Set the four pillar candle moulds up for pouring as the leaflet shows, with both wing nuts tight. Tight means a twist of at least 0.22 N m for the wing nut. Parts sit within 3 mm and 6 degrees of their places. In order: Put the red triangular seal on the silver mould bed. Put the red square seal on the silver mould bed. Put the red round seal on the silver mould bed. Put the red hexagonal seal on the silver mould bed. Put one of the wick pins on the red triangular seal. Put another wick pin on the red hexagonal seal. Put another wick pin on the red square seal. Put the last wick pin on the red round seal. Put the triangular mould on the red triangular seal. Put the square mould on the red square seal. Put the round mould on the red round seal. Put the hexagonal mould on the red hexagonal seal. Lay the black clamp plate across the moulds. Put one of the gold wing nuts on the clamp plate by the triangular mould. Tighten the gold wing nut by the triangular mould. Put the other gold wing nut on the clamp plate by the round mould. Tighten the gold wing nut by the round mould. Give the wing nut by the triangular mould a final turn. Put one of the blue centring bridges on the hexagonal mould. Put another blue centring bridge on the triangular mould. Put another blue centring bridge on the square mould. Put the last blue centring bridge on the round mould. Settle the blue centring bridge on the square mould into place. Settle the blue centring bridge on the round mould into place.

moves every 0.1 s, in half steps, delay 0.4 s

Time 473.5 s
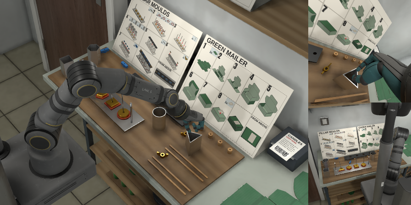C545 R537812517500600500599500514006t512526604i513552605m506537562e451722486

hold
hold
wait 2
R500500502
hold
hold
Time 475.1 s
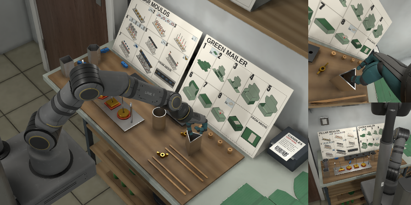C545 R538813517500600500599500515028t512514606i513569608m504539580e452723486

hold
hold
hold
hold
hold
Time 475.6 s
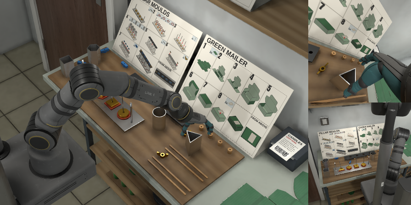C545 R538813517500600500599500515081t513490603i520588604m505588605e452723486

hold
R500506502t499508501i500492501m500496500
R499516504t499509501i500491501m500491500
R499526504i500492501m500490500
R500530502t500504500m500495500
R500530500t500503500i500497500
R500524500t501512501i499493501m500496500
R500520500t500501500i500499500m500499500
R500516500t500498500i500501500
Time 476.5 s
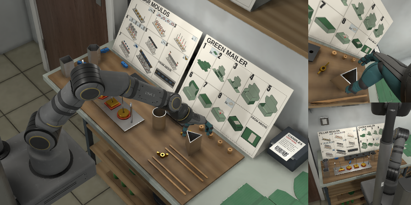C545 R538815517500600500599500515069t512498604i520580605m505580605e453724487

hold
R500506500i500502500
hold
R500502500
hold
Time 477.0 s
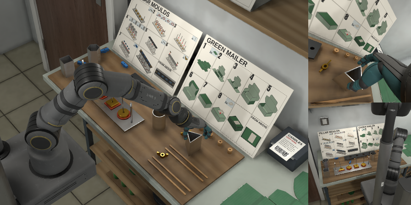C545 R538820517500600500599500515064t513502605i520577606m505579605e454725489

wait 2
Rt500504500i500496500m500495500
hold
Ri500496500m500495500
Rt500504500i500496500m500495500
Rt500504500i500496500m500495500
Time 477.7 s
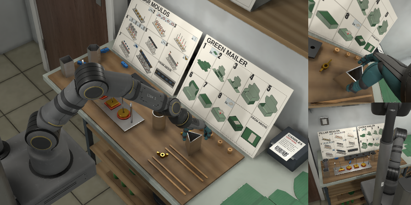C545 R538820517500600500599500515065t513501605i520578606m505578605e454725489

Ri500496500m500495500
Rt500504500i500496500m500495500
Rt500504500i500496500m500495500
Rt500504500i500495500m500495500
Rt500504500i500495500m501495500
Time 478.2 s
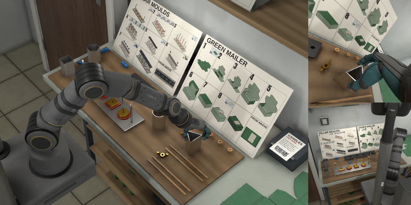C545 R538820517500600500599500515052t513507605i520571606m505570605e454725489

Rt500504500i500495500m501495500
Rt500499500i500495500m501500500
Ri500494500
Ri500494500
R500498500i500493500
R500496500i500493500
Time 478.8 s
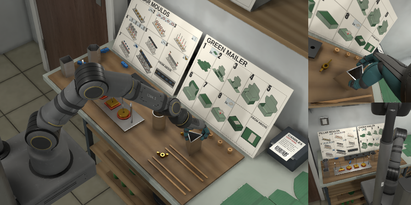C545 R538820517500600500599500515042t513510605i520565606m506563606e454725489

R500490500i499492500
R500484500t500501500i499491499
R500476500t500503500i499496499m500498500
R500470500t501509499i499496498m499496499
R500468500t501514499i499496498m499494498
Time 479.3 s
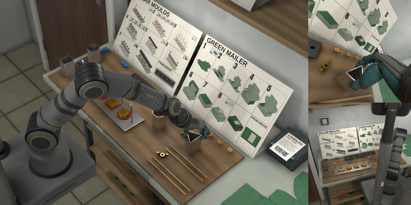C545 R538820517500600500599500515042t512507605i521559606m506564606e454725489

R500468500t501514499i499494498
R502474500t501513499i499492499m500494499
Ri499492498
hold
hold
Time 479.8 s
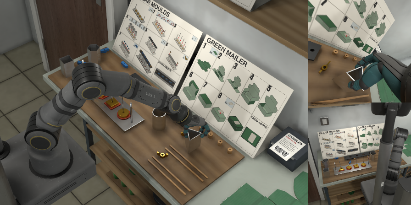C545 R538815517500600500599500515039t512508604i521557606m505563605e452723487

hold
R497476504
R490454509500498500500
R474430522500496500500
R453418539500494500500
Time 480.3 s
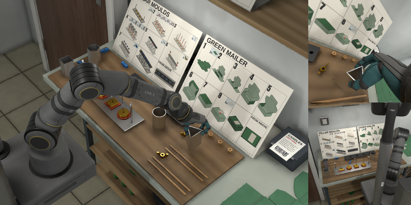C545 R538813517500600500599500515038t512509604i521556606m505562605e451723486

R434412556500492500500
R420412568498490500500
R408426578498488500500
R399440585498486500500
R394454592500484500500
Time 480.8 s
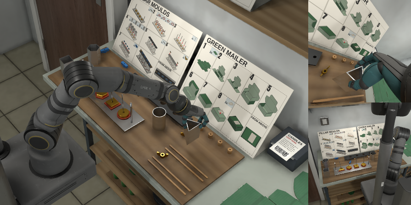C545 R533802521500600500599500517038t512509604i521556606m505562605e443718486

R391460594500484500500
R389466593500482502500
R389466593500482502500
R389466593500480502500
R389468593500480500500
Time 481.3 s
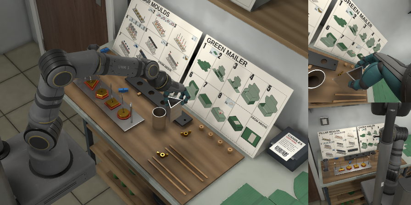C545 R515789537501600500597499525038t512509604i521556606m505562605e427712490

R391468594500480500500
R391468594500480500500
R391468594498480500500
R389470593500480500500e478500509
R389470593500480500500e490502509
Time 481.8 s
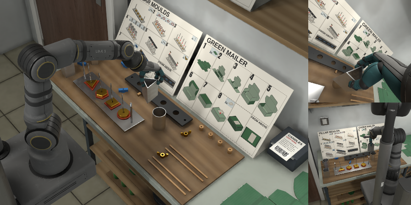C545 R493783555501600499593499537037t512509604i521556606m505562605e415710492

R391472594500480500500
R391472594500480500500
R391474594500482500500
R389472593500482500500
R389476593500484500500
